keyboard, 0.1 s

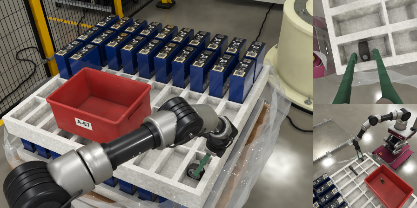R 106 1111 952, -30 94 16, 49 1 87, 52. Camera 1558, -4 63 78, 100 6 0

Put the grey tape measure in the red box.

> a3 f8 w2
